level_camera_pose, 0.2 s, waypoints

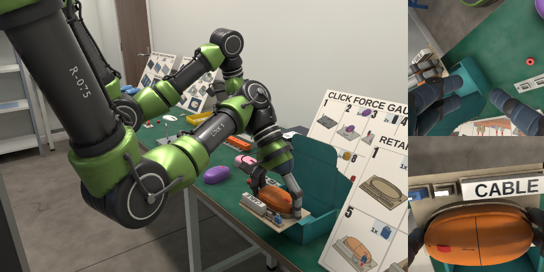R 148 405 644, 10 99 5, -52 0 85, 104, tips 0 -60 145, 12 61 147, -12 61 147. L 90 302 873, 8 87 -48, 20 46 87, 28, tips 0 23 145, 12 -22 146, -12 -22 146. Base. Camera 505, -2 35 94, 100 5 0
R537601411510599505448500585104t500500500i500500500m500500500 L522575468508587452520546587028t500500500i500500500m500500500 B500500500

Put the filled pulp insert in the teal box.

R537602416509599505448500585089t500516502i500489501m500486502
